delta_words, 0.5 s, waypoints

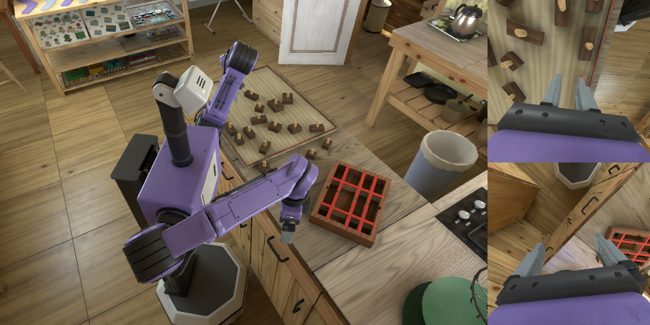R 117 730 422, 0 100 0, 16 0 99, 94. L -62 917 1211, 1 100 -1, -91 0 -41, 30. Base. Camera 1067, 0 75 66, 100 0 0

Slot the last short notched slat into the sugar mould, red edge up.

R right 0 tipaway 0 L left 95 down 31 away 62 tipaway 1 ccw 5 B500500501
